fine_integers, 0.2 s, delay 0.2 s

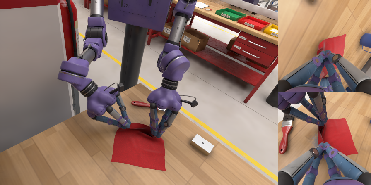R 713 102 954, 2 73 -69, 69 -51 -52, 0, tips 0 -11 184, 10 -3 184, 0 6 182, -10 -4 183. L 704 233 950, 43 0 -90, 64 71 31, 4, tips 0 14 185, 7 3 183, -3 -10 183, -7 3 182. Camera 1151 152 1506, -76 -3 -65, -18 97 16
71275,10190,95362,-21957,-8727,-4015,0,0,-1139,18408,975,-270,18362,38,620,18217,-1044,-423,18287,70397,23347,94962,10391,25087,2333,354,0,1358,18454,738,267,18263,-306,-957,18306,-656,321,18202

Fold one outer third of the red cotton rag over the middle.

73293,10219,95110,-22463,-7579,-4552,0,0,2711,15963,-3848,26,14829,-20,-3856,14870,3443,30,14807,74131,23494,94760,10941,26421,1695,0,0,-2634,15896,-3905,-35,14875,43,3557,14896,3935,34,14774
